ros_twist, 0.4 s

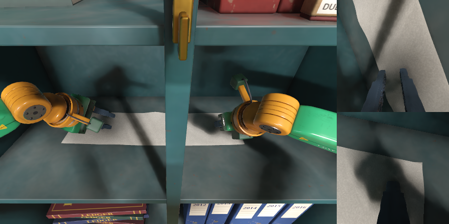R 508 -147 20, 70 10 -71, 15 -99 1, 0. L 515 174 26, 64 -25 -72, -67 28 -69, 23. Head 0 38. Camera 139 0 351, 79 0 -61, 0 -100 0

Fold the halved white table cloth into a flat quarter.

right_twist: {linear: {x: 0.001, y: 0.002, z: 0.005}, angular: {x: 0.00, y: 0.00, z: 0.00}}
right_gripper: {position: 0.000}
left_twist: {linear: {x: 0.002, y: 0.000, z: 0.012}, angular: {x: 0.00, y: 0.00, z: 0.00}}
left_gripper: {position: 0.024}
head: {pan: 0.00, tilt: 0.00}
